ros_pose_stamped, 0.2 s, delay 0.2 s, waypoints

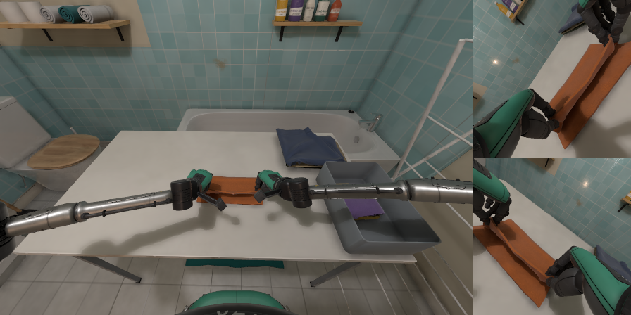R 468 -87 43, 13 19 -97, 95 26 18, 0, tips 14 42 124, 22 51 126, 4 48 126, -12 47 122, -27 49 110. L 472 123 42, 21 16 -97, -94 30 -15, 0, tips 16 -41 124, 22 -52 126, 8 -51 125, -12 -47 122, -28 -49 109. Base. Head 0 41. Camera 109 0 574, 71 0 -70, 0 -100 0
right_pose: {position: {x: 0.4676, y: -0.0868, z: 0.0425}, orientation: {x: -0.599, y: -0.792, z: -0.116, w: 0.006}}
right_gripper: {position: 0.0000}
right_thumb: {thumb_x: 0.0139, thumb_y: 0.0416, thumb_z: 0.1240}
right_index: {index_x: 0.0219, index_y: 0.0513, index_z: 0.1260}
right_middle: {middle_x: 0.0037, middle_y: 0.0484, middle_z: 0.1260}
right_ring: {ring_x: -0.0123, ring_y: 0.0472, ring_z: 0.1219}
right_little: {little_x: -0.0271, little_y: 0.0488, little_z: 0.1096}
left_pose: {position: {x: 0.4723, y: 0.1234, z: 0.0421}, orientation: {x: -0.590, y: 0.796, z: 0.003, w: 0.132}}
left_gripper: {position: 0.0000}
left_thumb: {thumb_x: 0.0156, thumb_y: -0.0412, thumb_z: 0.1244}
left_index: {index_x: 0.0217, index_y: -0.0523, index_z: 0.1263}
left_middle: {middle_x: 0.0083, middle_y: -0.0514, middle_z: 0.1250}
left_ring: {ring_x: -0.0123, ring_y: -0.0474, ring_z: 0.1220}
left_little: {little_x: -0.0278, little_y: -0.0486, little_z: 0.1095}
base: {forward: 0.0000, left: 0.0000, turn_left: 0.000}
head: {pan: -0.001, tilt: 0.721}

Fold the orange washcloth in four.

right_pose: {position: {x: 0.4634, y: -0.0865, z: 0.0261}, orientation: {x: -0.599, y: -0.792, z: -0.117, w: 0.006}}
right_thumb: {thumb_x: 0.0216, thumb_y: 0.0829, thumb_z: 0.0977}
right_index: {index_x: 0.0187, index_y: 0.0253, index_z: 0.1120}
right_middle: {middle_x: 0.0058, middle_y: 0.0340, middle_z: 0.1179}
right_ring: {ring_x: -0.0123, ring_y: 0.0474, ring_z: 0.1219}
right_little: {little_x: -0.0275, little_y: 0.0492, little_z: 0.1095}
left_pose: {position: {x: 0.4680, y: 0.1235, z: 0.0264}, orientation: {x: -0.590, y: 0.796, z: 0.002, w: 0.133}}
left_thumb: {thumb_x: 0.0215, thumb_y: -0.0845, thumb_z: 0.0976}
left_index: {index_x: 0.0181, index_y: -0.0246, index_z: 0.1120}
left_middle: {middle_x: 0.0048, middle_y: -0.0387, middle_z: 0.1180}
left_ring: {ring_x: -0.0123, ring_y: -0.0473, ring_z: 0.1220}
base: {forward: 0.0001, left: -0.0002, turn_left: 0.000}
